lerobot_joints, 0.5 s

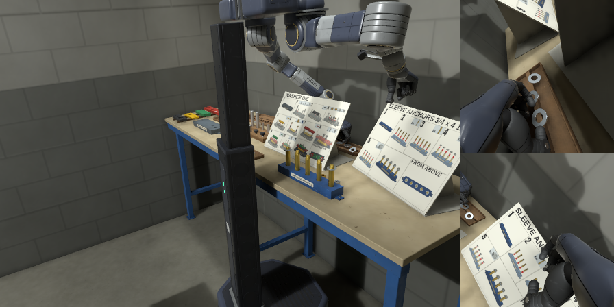R joints 78 91 -103 124 66 -45 30, 412 -221 306, 0 0 -100, 91 42 0, 24, tips 17 20 106, 17 74 108, 7 44 74, -10 41 66, -21 39 59. L joints 50 60 -122 60 127 -34 -89, 462 202 19, 0 0 -100, -31 95 0, 22, tips 16 -21 106, 17 -73 107, 6 -44 74, -10 -40 66, -21 -39 60. Torso joints 801. Base. Camera -388 -1182 595, 19 91 -35, 97 -24 -8
{"right_j1.pos": 78.1, "right_j2.pos": 90.9, "right_j3.pos": -102.9, "right_j4.pos": 123.6, "right_j5.pos": 65.5, "right_j6.pos": -45.2, "right_j7.pos": 30.1, "right_grip.pos": 25, "right_thumb_x.pos": 16.9, "right_thumb_y.pos": 19.9, "right_thumb_z.pos": 106.1, "right_index_x.pos": 16.6, "right_index_y.pos": 74.2, "right_index_z.pos": 107.5, "right_middle_x.pos": 6.6, "right_middle_y.pos": 43.6, "right_middle_z.pos": 73.6, "right_ring_x.pos": -10.2, "right_ring_y.pos": 40.6, "right_ring_z.pos": 65.7, "right_little_x.pos": -21.2, "right_little_y.pos": 38.6, "right_little_z.pos": 59.0, "left_j1.pos": 50.5, "left_j2.pos": 59.8, "left_j3.pos": -122.3, "left_j4.pos": 59.5, "left_j5.pos": 127.3, "left_j6.pos": -34.4, "left_j7.pos": -89.0, "left_grip.pos": 23, "left_thumb_x.pos": 16.4, "left_thumb_y.pos": -20.8, "left_thumb_z.pos": 106.3, "left_index_x.pos": 16.5, "left_index_y.pos": -72.9, "left_index_z.pos": 107.4, "left_middle_x.pos": 6.0, "left_middle_y.pos": -43.6, "left_middle_z.pos": 74.2, "left_ring_x.pos": -9.8, "left_ring_y.pos": -40.2, "left_ring_z.pos": 65.9, "left_little_x.pos": -21.3, "left_little_y.pos": -39.1, "left_little_z.pos": 59.5, "t1.pos": 800.8, "forward.pos": 0.0, "left.pos": 0.0, "turn_left.pos": 0.0}

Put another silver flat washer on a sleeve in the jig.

{"right_j1.pos": 78.0, "right_j2.pos": 90.9, "right_j3.pos": -102.9, "right_j4.pos": 123.6, "right_j5.pos": 65.5, "right_j6.pos": -45.2, "right_j7.pos": 30.1, "right_grip.pos": 25, "right_thumb_x.pos": 16.9, "right_thumb_y.pos": 19.9, "right_thumb_z.pos": 106.0, "right_index_x.pos": 16.7, "right_index_y.pos": 73.4, "right_index_z.pos": 107.5, "right_middle_x.pos": 6.6, "right_middle_y.pos": 43.7, "right_middle_z.pos": 73.2, "right_ring_x.pos": -10.2, "right_ring_y.pos": 40.6, "right_ring_z.pos": 65.9, "right_little_x.pos": -20.7, "right_little_y.pos": 38.6, "right_little_z.pos": 58.2, "left_j1.pos": 49.8, "left_j2.pos": 58.1, "left_j3.pos": -121.2, "left_j4.pos": 57.0, "left_j5.pos": 127.2, "left_j6.pos": -35.2, "left_j7.pos": -90.7, "left_grip.pos": 23, "left_thumb_x.pos": 16.0, "left_thumb_y.pos": -20.9, "left_thumb_z.pos": 106.3, "left_index_x.pos": 16.2, "left_index_y.pos": -73.0, "left_index_z.pos": 107.4, "left_middle_x.pos": 6.0, "left_middle_y.pos": -43.7, "left_middle_z.pos": 73.6, "left_ring_x.pos": -9.9, "left_ring_y.pos": -40.5, "left_ring_z.pos": 65.8, "left_little_x.pos": -21.3, "left_little_y.pos": -39.4, "left_little_z.pos": 59.8, "t1.pos": 800.8, "forward.pos": 0.1, "left.pos": 0.0, "turn_left.pos": 0.0}
